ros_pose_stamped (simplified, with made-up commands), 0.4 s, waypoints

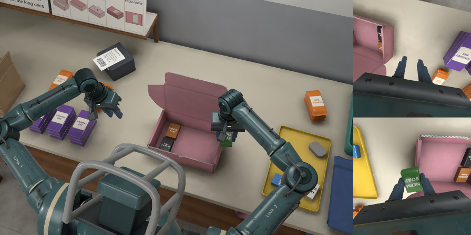R 500 -135 113, 0 -1 -100, -25 97 -1, 41. L 454 257 149, 14 -24 -96, 2 97 -24, 28. Base. Camera -224 -235 1305, 52 20 -83, 32 -95 -3
right_pose: {position: {x: 0.5002, y: -0.1351, z: 0.1131}, orientation: {x: 0.126, y: -0.992, z: 0.003, w: 0.002}}
right_gripper: {position: 0.0412}
left_pose: {position: {x: 0.4536, y: 0.2571, z: 0.1487}, orientation: {x: 0.000, y: 0.990, z: -0.121, w: 0.069}}
left_gripper: {position: 0.0282}
base: {forward: 0.0000, left: 0.0000, turn_left: 0.000}

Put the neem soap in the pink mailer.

right_pose: {position: {x: 0.5190, y: 0.0128, z: 0.0952}, orientation: {x: -0.001, y: -1.000, z: 0.002, w: 0.002}}
right_gripper: {position: 0.0368}
left_pose: {position: {x: 0.4538, y: 0.2571, z: 0.1493}, orientation: {x: 0.000, y: 0.990, z: -0.122, w: 0.069}}
